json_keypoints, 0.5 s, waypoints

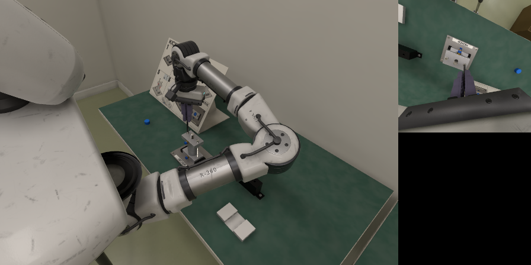R 553 223 178, -1 0 -100, -65 76 0, 4. Base. Camera 231 -327 669, 42 62 -66, 83 -55 1
{"arm": {"points": [553.5, 223.4, 298.3, 560.7, 213.6, 178.3, 544.8, 232.3, 178.4]}, "base": [0.0, 0.0, 0.000]}

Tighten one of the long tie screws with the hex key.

{"arm": {"points": [552.6, 223.3, 299.3, 558.9, 215.5, 179.3, 544.7, 230.3, 179.3]}, "base": [-0.2, 0.2, 0.000]}
